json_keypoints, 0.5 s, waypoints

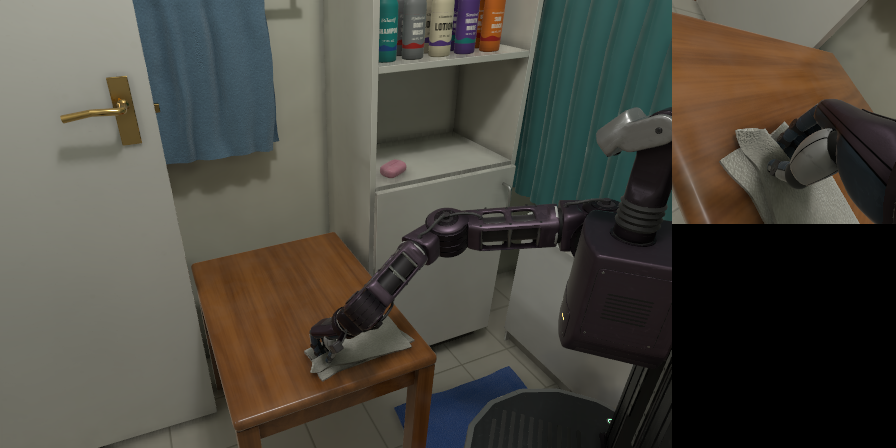R 576 119 519, 1 0 -100, 95 -30 1, 7, tips 13 29 103, 17 47 105, 3 49 105, -11 46 103, -23 45 92. Camera 239 829 1299, 34 -80 -49, -92 -38 -2
{"arm": {"points": [575.2, 119.5, 639.2, 563.1, 123.1, 519.2, 588.6, 115.2, 519.3], "thumb": [12.8, 28.7, 103.4], "index": [17.3, 47.3, 105.0], "middle": [3.1, 48.7, 105.3], "ring": [-10.9, 45.7, 102.6], "little": [-22.8, 45.2, 91.8]}}

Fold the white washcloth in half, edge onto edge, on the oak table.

{"arm": {"points": [579.1, 117.5, 657.3, 570.1, 120.2, 537.3, 589.2, 114.3, 537.4], "thumb": [13.8, 37.7, 100.4], "index": [17.6, 41.6, 103.6], "middle": [4.0, 44.8, 104.3], "ring": [-10.1, 41.4, 102.6], "little": [-22.9, 42.8, 91.8]}}
